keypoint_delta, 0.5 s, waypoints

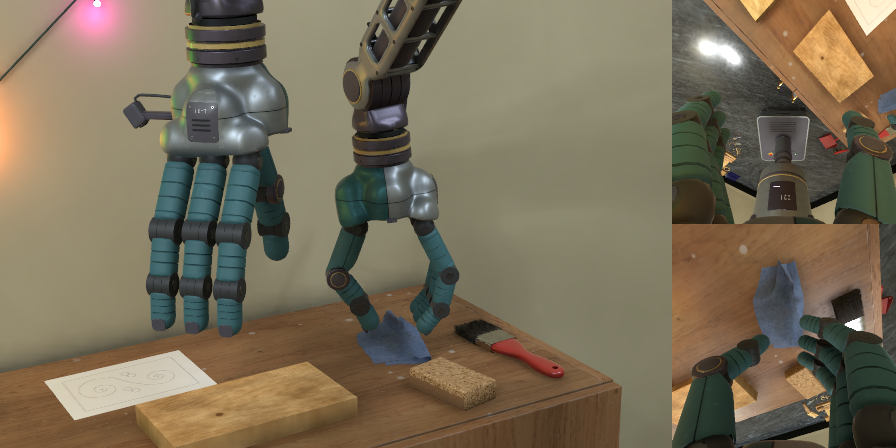R 73 609 1571, 7 100 1, 100 -7 6, 50, tips 0 -40 232, 37 38 234, 0 38 234, -37 38 234. L -118 404 1174, 0 100 0, 30 0 95, 202, tips 0 120 232, 37 -117 234, 0 -117 234, -37 -117 234. Camera 677, -1 29 96, 100 3 0

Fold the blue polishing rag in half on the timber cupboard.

R500502492505500499496500497t500499500i500499500m500499500r500500500 L500500500500500500500500500
